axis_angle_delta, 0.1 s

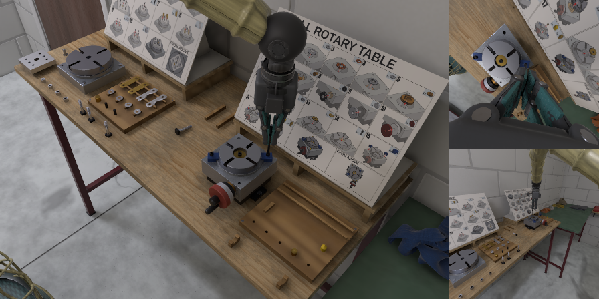R 742 -599 1040, 0 0 -100, 54 -84 0, 4. Base. Camera 181 -946 1650, 53 45 -71, 65 -76 0

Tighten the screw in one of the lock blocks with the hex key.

position: -0.1 0.3 -0.1; rotation: -0.03 0.04 -1.00 9.5; gripper: 0.0
